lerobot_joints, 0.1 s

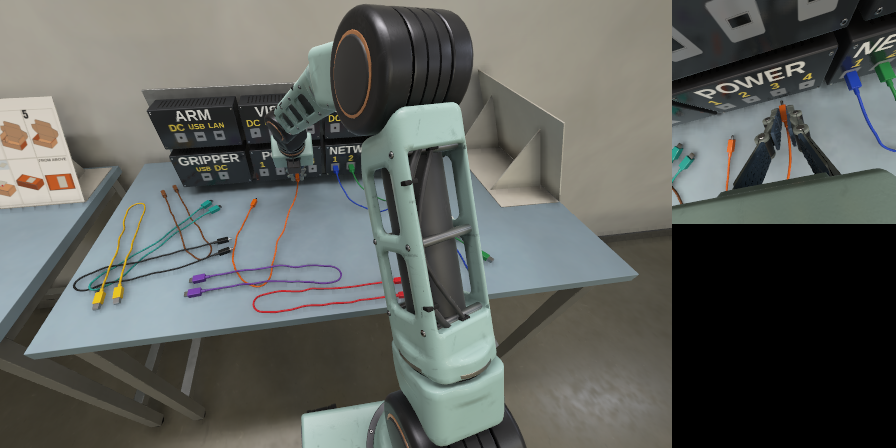R joints -9 32 10 92 -32 28 41, 690 144 85, 55 -1 -84, 0 -100 1, 11. Torso joints 270. Base. Head -8 45. Camera 0 124 559, 70 -10 -71, -14 -99 0
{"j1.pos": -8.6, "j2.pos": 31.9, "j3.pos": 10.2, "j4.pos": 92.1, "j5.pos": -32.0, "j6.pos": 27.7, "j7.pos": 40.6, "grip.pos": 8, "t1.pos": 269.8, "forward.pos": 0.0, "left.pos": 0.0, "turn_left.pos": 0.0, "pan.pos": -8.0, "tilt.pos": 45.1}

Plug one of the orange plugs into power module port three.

{"j1.pos": -8.5, "j2.pos": 33.3, "j3.pos": 10.2, "j4.pos": 89.6, "j5.pos": -31.7, "j6.pos": 28.1, "j7.pos": 40.5, "grip.pos": 0, "t1.pos": 269.8, "forward.pos": 0.2, "left.pos": 0.0, "turn_left.pos": 0.0, "pan.pos": -8.0, "tilt.pos": 45.2}
